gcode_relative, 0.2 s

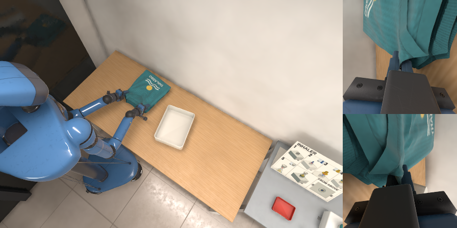R 583 -104 862, 82 2 -57, 57 2 82, 11. L 562 131 863, 82 1 -57, -57 -1 -82, 8. Base. Camera 122 -761 2388, 32 27 -91, 64 -76 0

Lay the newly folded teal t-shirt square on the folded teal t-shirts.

T1 G91 G1 X0.5 Y0.4 Z3.1 A0.0 B0.0 C0.0 S30.0
T2 G91 G1 X0.5 Y0.1 Z3.1 A0.0 B0.0 C0.0 S28.1
